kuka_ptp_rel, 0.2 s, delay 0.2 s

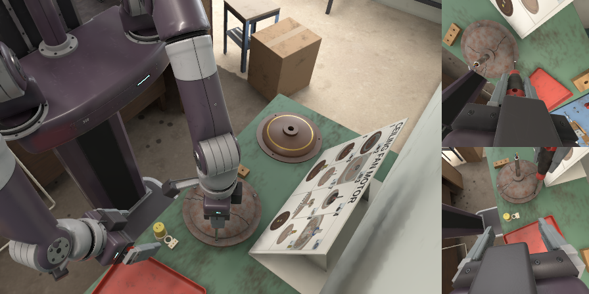R joints 22 14 59 88 51 45 -154, 369 -183 206, 4 58 -82, 100 -7 0, 94. L joints -30 43 26 71 0 40 66, 473 -44 201, 0 0 -100, 59 -81 0, 33. Torso joints 864. Base. Camera 676 -288 865, -38 47 -80, 78 63 0

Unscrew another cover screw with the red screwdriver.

L: PTP_REL {A1 0.39, A2 -0.76, A3 0.50, A4 0.86, A5 0.60, A6 -0.83, A7 15.65}
L: GRIP(23.4)
